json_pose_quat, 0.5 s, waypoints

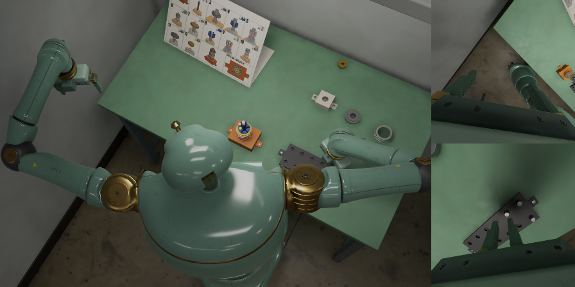R 232 -381 921, 0 1 -100, -86 -51 -1, 20. L 394 419 1251, 0 0 -100, 0 -100 0, 110. Base. Camera -265 -117 2548, 34 8 -94, 0 -100 -9
{"right": {"position": [0.232, -0.381, 0.921], "rotation": [0.003, -0.868, 0.496, 0.000], "gripper": 0.020}, "left": {"position": [0.394, 0.419, 1.251], "rotation": [0.001, 1.000, 0.000, 0.000], "gripper": 0.110}, "base": [0.000, 0.000, 0.000]}

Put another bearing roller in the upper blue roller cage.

{"right": {"position": [0.229, -0.396, 0.898], "rotation": [0.001, -0.864, 0.503, -0.001]}, "left": {"position": [0.394, 0.419, 1.250]}, "base": [0.000, 0.000, 0.001]}
